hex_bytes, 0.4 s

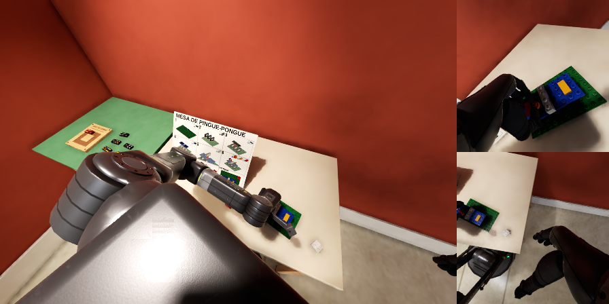R 471 404 -24, -59 77 -25, 46 57 67, 96, tips 15 -12 123, 21 106 124, 4 106 125, -13 107 122, -28 104 102. L 173 646 209, 7 100 -1, -62 3 -78, 3, tips 19 -34 106, 18 -58 109, 7 -45 63, -10 -43 56, -22 -42 51. Base. Head 40 52. Camera 724, 0 79 62, 100 0 0

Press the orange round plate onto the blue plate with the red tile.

8008008008008008000008008008008008008008008008008008008008008008008137F083A80B7F7801FFF800800800800800800800800800800800800800800800800800800800800
